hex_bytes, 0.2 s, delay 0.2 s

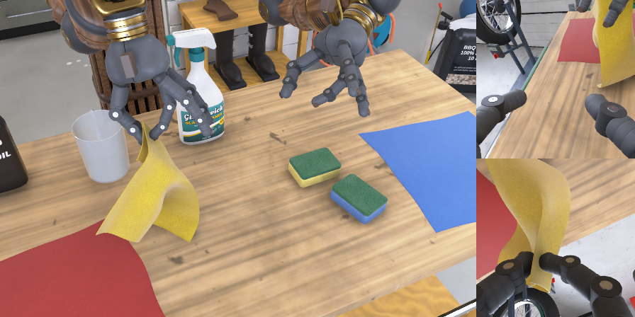R -123 460 544, 19 93 -32, 98 -18 6, 1, tips 0 -25 145, 23 77 145, 0 -7 143, -23 78 145. L 107 438 611, -59 41 -69, -63 29 72, 50, tips 0 35 145, 23 -102 129, 0 -33 146, -23 -102 129. Camera 706, 0 69 72, 100 0 0

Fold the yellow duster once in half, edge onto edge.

7AE8447447BB78166AFFF80080080080080080080080080080080080084D7E487281081585C9A2800800800800800800800800800800800800
